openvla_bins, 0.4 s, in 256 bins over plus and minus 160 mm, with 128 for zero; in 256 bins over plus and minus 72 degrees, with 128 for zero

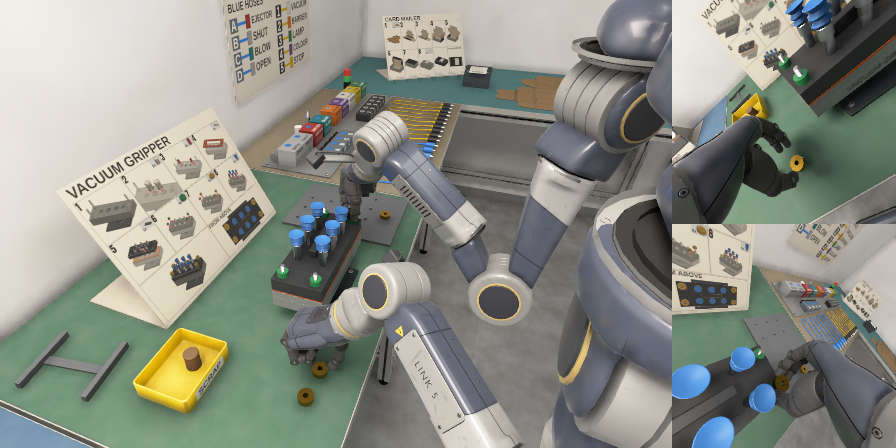R 33 -27 867, -1 82 58, -18 -57 80, 18, tips 15 30 124, 24 62 125, 6 63 125, -10 41 58, -21 40 52. L -29 215 679, -1 82 57, 92 23 -32, 37, tips 15 -21 125, 24 -73 126, 6 -73 126, -10 -40 66, -22 -39 59. Base. Camera 1411, 0 -82 -57

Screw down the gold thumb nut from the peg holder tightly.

128 128 128 128 128 128 76 126 110 132 130 142 131 128 139 131 128 127 129 128 128 128 128 128 128 128 128 128 99 128 128 128 128 128 128 128 128 128 128 128 128 128 128 128 128 128 128
